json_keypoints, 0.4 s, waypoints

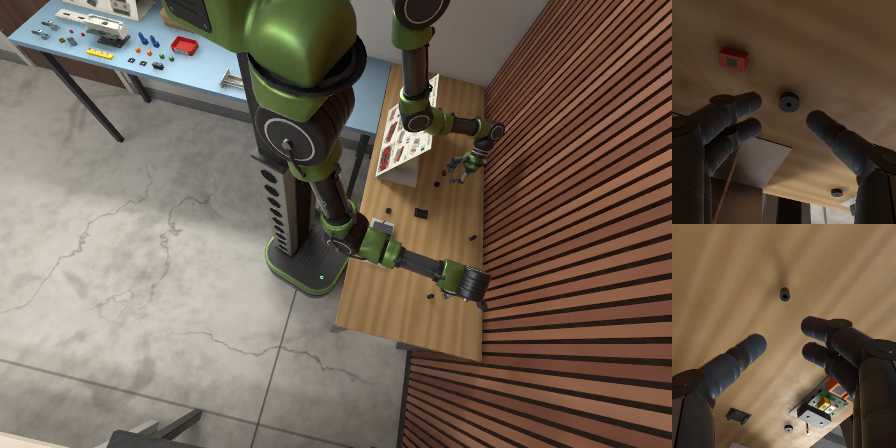R 584 -104 177, 0 0 -100, -59 -81 0, 27, tips 0 -23 145, 12 22 147, -12 22 147. L 446 414 78, -24 -9 -97, 54 -84 -6, 35, tips 0 27 146, 12 -26 147, -12 -25 147. Base. Camera 254 -494 1069, -11 39 -91, 86 50 11
{"right": {"points": [584.3, -103.6, 296.6, 597.6, -84.4, 176.6, 569.9, -122.7, 176.7], "thumb": [0.0, -22.7, 145.3], "index": [11.5, 21.7, 146.7], "middle": [-11.5, 21.7, 146.7]}, "left": {"points": [474.7, 424.0, 194.3, 460.9, 390.6, 76.6, 431.1, 436.8, 79.8], "thumb": [0.0, 26.6, 145.5], "index": [11.5, -25.6, 146.7], "middle": [-11.5, -25.4, 146.6]}, "base": [0.0, 0.0, 0.000]}

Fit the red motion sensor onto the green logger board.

{"right": {"points": [584.3, -103.5, 296.7, 597.7, -84.0, 176.7, 569.7, -122.8, 176.7], "thumb": [0.0, -22.9, 145.3], "index": [11.5, 22.5, 146.5], "middle": [-11.5, 22.1, 146.8]}, "left": {"points": [453.0, 479.1, 178.2, 442.3, 444.3, 60.5, 405.2, 485.2, 64.8], "thumb": [0.0, 26.9, 145.6], "index": [11.5, -25.9, 146.8], "middle": [-11.5, -25.4, 146.9]}, "base": [0.0, -0.1, 0.000]}
